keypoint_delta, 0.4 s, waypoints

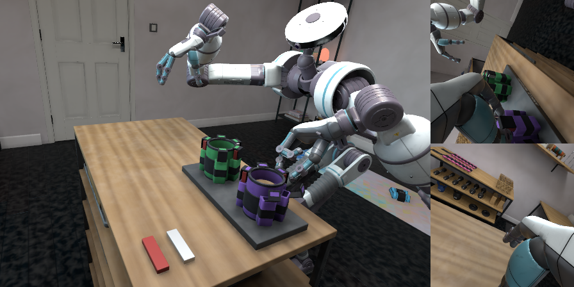R -110 204 1059, 0 100 0, -94 0 -33, 119, tips 21 -13 152, 30 130 154, 6 130 155. L 223 327 648, -49 82 -30, 52 0 -86, 16, tips 22 -34 153, 23 -85 155, 9 -54 92. Camera 463, 4 39 92, 100 -10 0

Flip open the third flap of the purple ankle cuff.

R500500500 L500500500497500505503500495t500495500i501506500m500500500
